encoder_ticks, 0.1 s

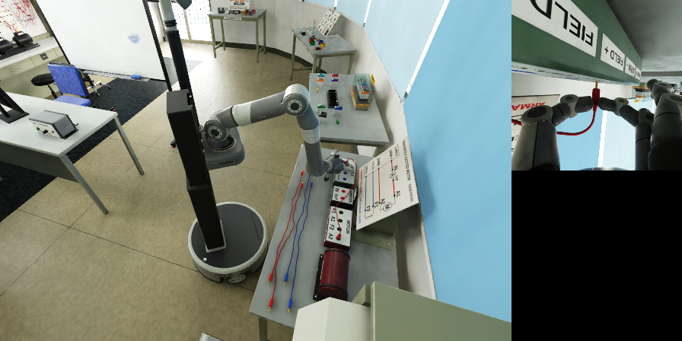R joints 27 59 2 106 -30 -67 -64, 746 -128 88, 88 28 -37, -32 94 -5, 7, tips 0 -18 157, 30 95 176, 0 12 160, -30 94 176. Torso joints 814. Base. Camera -4 -1007 1062, 16 70 -70, 97 -25 -3
2350,2724,2066,3259,1704,1284,1319,7,0,-18,157,30,95,176,0,12,160,-30,94,176,814,0,0,2048

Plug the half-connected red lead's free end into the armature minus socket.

2350,2738,2066,3250,1707,1281,1316,0,0,-6,151,30,94,176,0,-8,148,-30,95,176,814,0,0,2048
